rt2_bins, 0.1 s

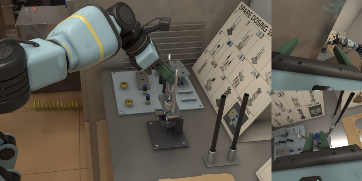R 558 -418 197, 65 -14 -74, -21 -98 0, 20. L 333 212 546, 70 -70 -14, -70 -71 7, 110. Base. Camera 210 -1063 646, 30 77 -56, 93 -35 2

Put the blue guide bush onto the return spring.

0 128 128 125 128 128 128 255 128 128 128 128 128 128 0 128 128 128
